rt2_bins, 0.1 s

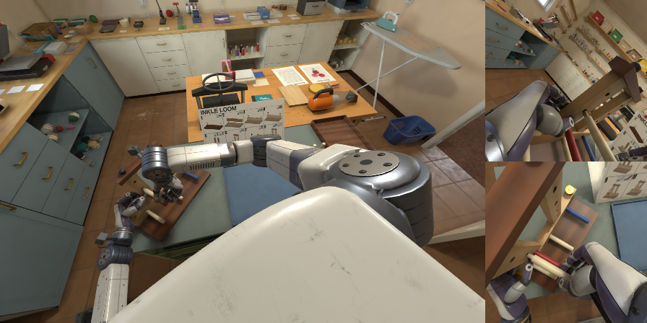R 476 57 1033, -8 67 -73, 35 -67 -65, 10, tips 15 35 124, 20 60 125, 4 59 125, -12 55 122, -28 57 109. L 560 115 997, 39 -91 -10, -92 -39 -2, 16, tips 17 -32 124, 20 -63 126, 5 -63 126, -12 -63 122, -27 -59 108. Base. Camera 104 -44 1611, 45 -34 -82, -61 -79 0

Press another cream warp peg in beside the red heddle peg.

0 129 129 128 128 128 128 255 128 128 128 128 128 128 128 128 128 128 128 128 128 128 128 128 128 128 128 128 128 252 128 128 128 128 128 128 128 128 128 128 128 128 128 128 128 128 128 128
